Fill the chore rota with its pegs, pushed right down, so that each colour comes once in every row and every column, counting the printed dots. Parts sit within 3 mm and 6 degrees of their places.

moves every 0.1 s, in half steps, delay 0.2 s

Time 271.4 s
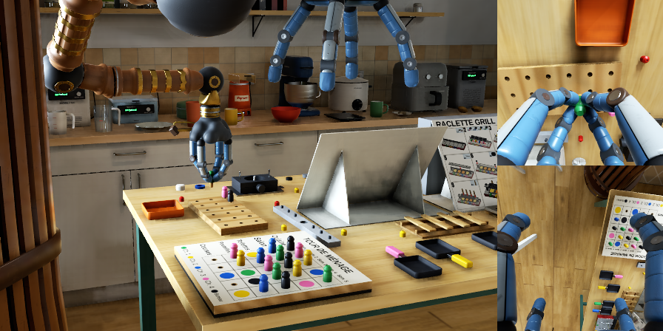C513 R537519491500600500532500595195t500390679i609500679m500609679r391500679e488490408 L472609679500600501409500542012t500515678i516500677m500484677r484500677e380529630

L505500394i468501478m501532478
L507500392
L507500392
L507500394
L505500394
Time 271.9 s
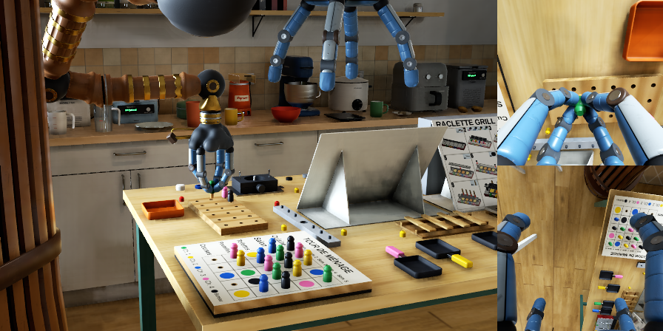C513 R537519491500600500532500595195t500390679i609500679m500609679r391500679e488489409 L474609651500600501409500542012t500515678i516500677m500484677r484500677e375534619

L505498394
L507498394
L507498394
L507500394
L505500394
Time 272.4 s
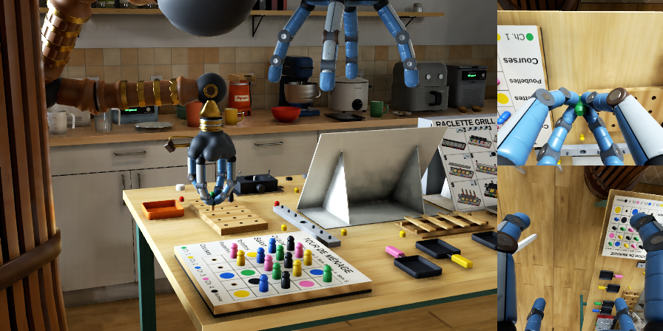C513 R537519491500600500532500595195t500390679i609500679m500609679r391500679e488489409 L477609622500600501409500542012t500515678i516500678m500484677r484500677e373537611

L505498394
L507498394
L506500396
L504504404
L504508418
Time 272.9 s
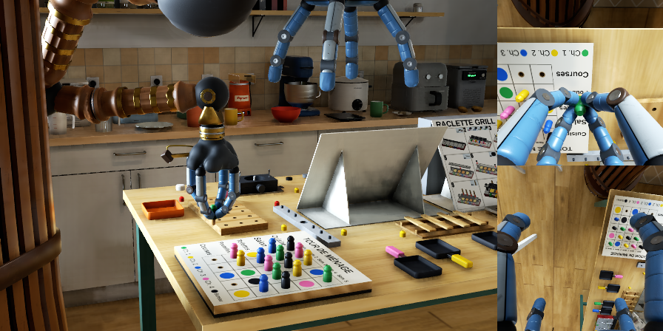C513 R537519491500600500532500595195t500390679i609500679m500609679r391500679e488489409 L479609593500600501409500542012t500515678i516500678m500484677r484500677e375541606

L503510440
L500508464
L499504484
hold
L496500498
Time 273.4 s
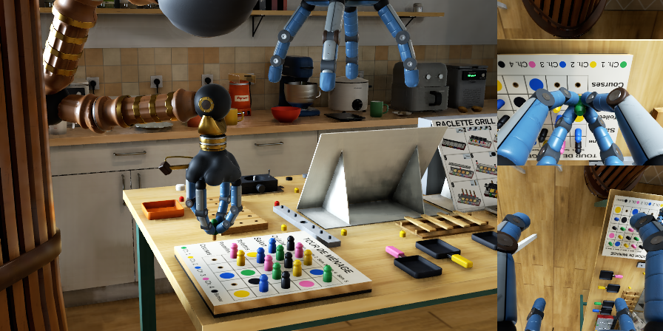C513 R537519491500600500532500595195t500390679i609500679m500609679r391500679e488489409 L480612574500600501409500542012t500515678i516500678m500484677r484500677e380545603

hold
L498502498
L498520500
L498538500
L498544498
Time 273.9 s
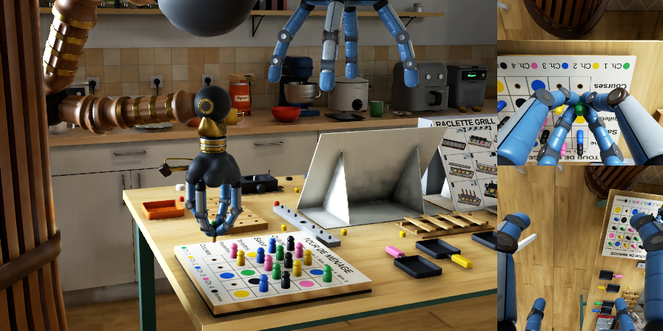C513 R537519491500600500532500595195t500390679i609500679m500609679r391500679e488489409 L480613573500600500409500542012t500515678i516500678m500484677r484500677e380545603

L498538498
L496526500
L496518500
L496516498
L498516498e506502506
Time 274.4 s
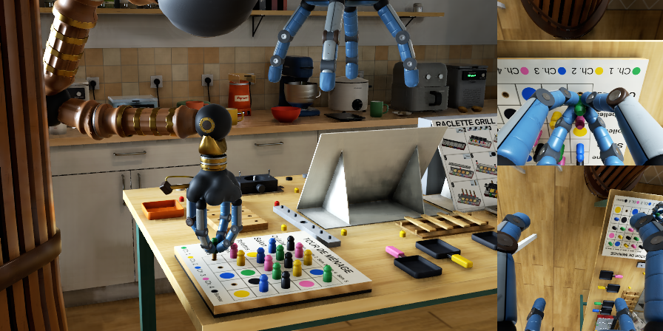C513 R537519491500600500532500595195t500390679i609500679m500609679r391500679e488489409 L480623574499600500409500542012t500515678i516500678m500484677r484500677e380545602

L498510500
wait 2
Lt500478486i469501478r531499479
L496500498
L498506498
L498512498
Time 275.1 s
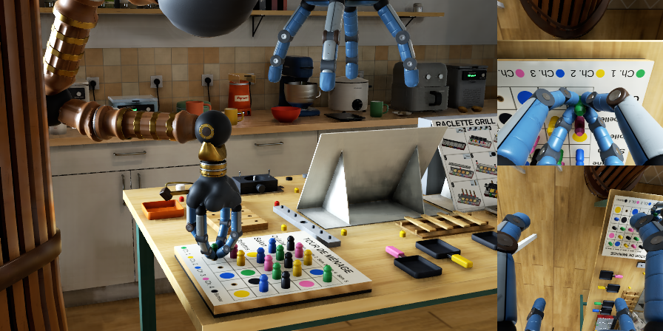C513 R537519491500600500532500595195t500390679i609500679m500609679r391500679e488489409 L480626574500600500409500542012t500515678i516500678m500484677r484500677e381545603

L498508498
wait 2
Lt500489494i483501491m501517491r516499491
Lt500499500i499500500m500501500r501500500
Lt500501500i501500500m500499500r499500500
Lt500501499i501500499m500499499r499500499
Lt500502499i502500499m500499499r499500499
